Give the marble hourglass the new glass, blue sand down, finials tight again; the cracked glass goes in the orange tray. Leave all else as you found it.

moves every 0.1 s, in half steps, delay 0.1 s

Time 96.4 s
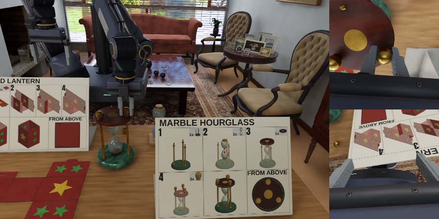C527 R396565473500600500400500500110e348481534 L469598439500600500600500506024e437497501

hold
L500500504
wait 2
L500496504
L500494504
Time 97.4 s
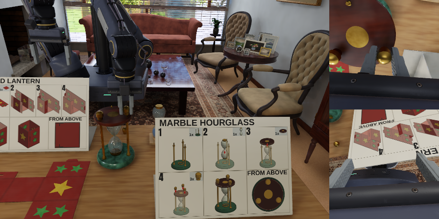C527 R396565473500600500400500500110e348481534 L469597439500600500599500512024e436497502

hold
L500484504
L500468506
L500464510
L502472514500502498500
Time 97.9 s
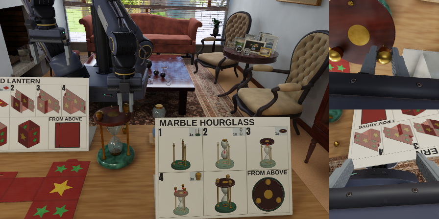C527 R396565473500600500400500500110e348481534 L468594439500600500599500512024e436496504

L501480520500516500500
L499484528500530500500
L497492534500536500500
L497496538500536500500
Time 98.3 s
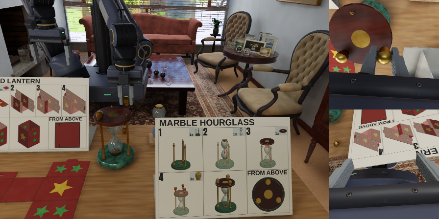C527 R396565473500600500400500500110e348481534 L469589442500600500600500504024e438492509

L499498540500538500500
L499498540500538500500
L499498540500536498500
L499498542500536498500
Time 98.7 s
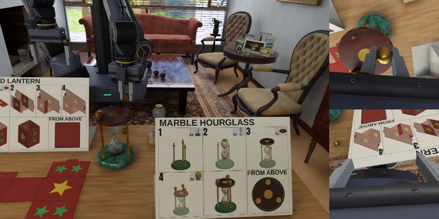C527 R396565473500600500400500500110e348481534 L468588449500600500597500476024e442487516

L499498542500536500500e512494502
L499498542500538500500
L499498542500538500500
L496498544500538500500
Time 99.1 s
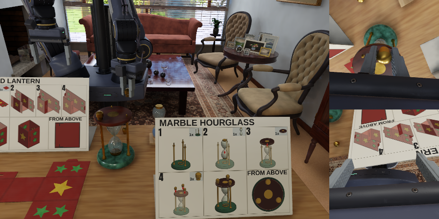C527 R396565473500600500400500500110e348481534 L467588459500600500585500447024e447483523

L497498542500536500500
L497498542500536500500
L499498542500536500500
L498498544500536498500
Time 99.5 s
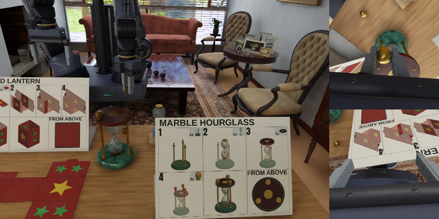C527 R396565473500600500400500500110e348481534 L467588467500600500567500426024e453480530

L498500544500536498500
L499504542500538500500
L501512540500538500500
L501524540500536500500
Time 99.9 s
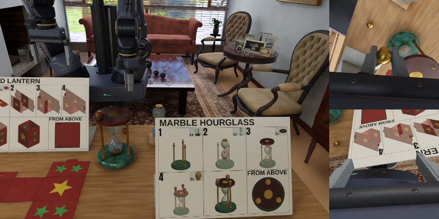C527 R396565473500600500400500500110e348481534 L466589475500600500544500410024e461478537

L499540538500538500500
L499552534500538500500
L499564526500536500500
L499574522498534500500
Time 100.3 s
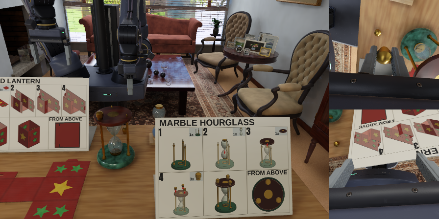C527 R396565473500600500400500500110e348481534 L466597482500600500517500401024e465478535

L499578516498522500500
L502580512
L502580508
L500580506
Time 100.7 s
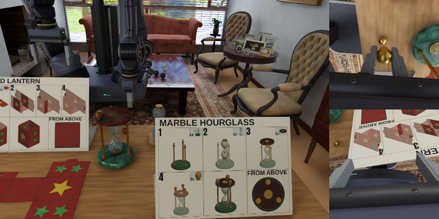C527 R396565473500600500400500500110e348481534 L466614485500600500500500400024e461483516

L500578504
L500576502
L500572502
L500568504
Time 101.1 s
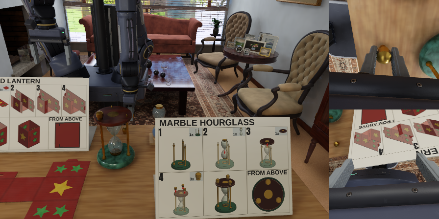C527 R396565473500600500400500500110e348481534 L466631485500600500500500400024e464494494

L500556504
L502542504
L500532504
L500526504
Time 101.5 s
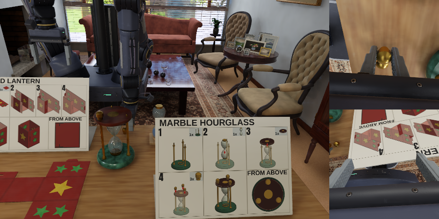C527 R396565473500600500400500500110e348481534 L466643485500600500500500400024e469506481

L500520502
L500516502
L500514504
L502512504
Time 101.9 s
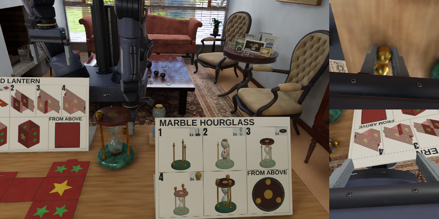C527 R396565473500600500400500500110e348481534 L466648485500600500500500400024e470511477

L502508504
hold
hold
L500506504500500500514
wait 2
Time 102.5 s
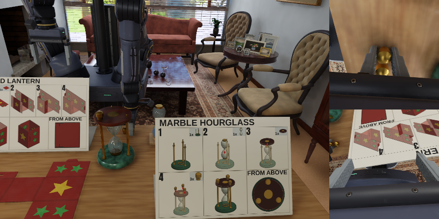C527 R396565473500600500400500500110e348481534 L466649485500600499500499400024e470513476

hold
hold
hold
L502492502
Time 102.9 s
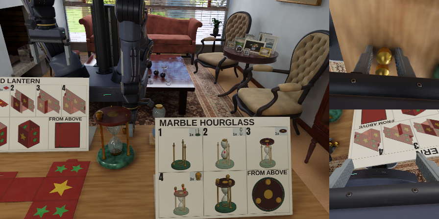C527 R396565473500600500400500500110e348481534 L466649485500600500500500400038e470513476

L502474502
L502460504
L500458504
L498468502
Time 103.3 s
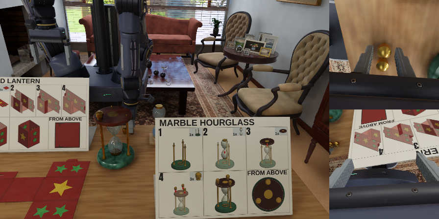C527 R396565473500600500400500500110e348481534 L466643485500600499500499400038e469507480

L498486504
hold
hold
hold
hold
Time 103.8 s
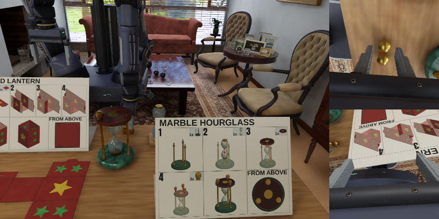C527 R396565473500600500400500500110e348481534 L466639485500600500500500400038e468502485

hold
L502504502
hold
L502504502
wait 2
L498478502
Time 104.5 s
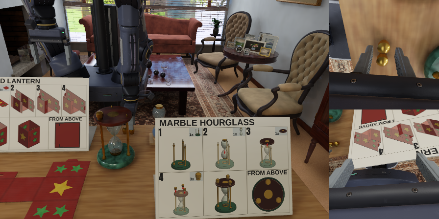C527 R396565473500600500400500500110e348481534 L466640485500600500500500400038e468503484

L496452502
L496442502
L498444502500506500500
L498444500500534500500
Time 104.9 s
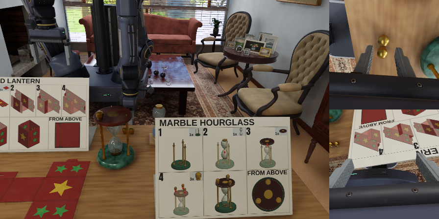C527 R396565473500600500400500500110e348481534 L466631485500600499500499400038e465494494

L496444500500564500500
L496444500500576498500
L496442498500580498500e526474553
L494440498500580500500
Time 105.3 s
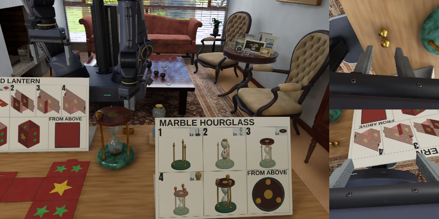C527 R396565473500600500400500500110e348481534 L465620485499600500469499405038e464485510

L494440498500578500500
L494438498500582498500
L494442496500580498500
L494446492500580500500
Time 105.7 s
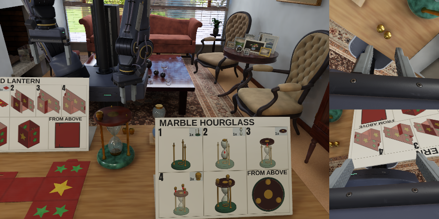C527 R396565473500600500400500500110e348481534 L464606483499600500416499445038e476480526

L494454488500578500500
L491462482500578500500
L489466476500578500500
L489474472500576500500
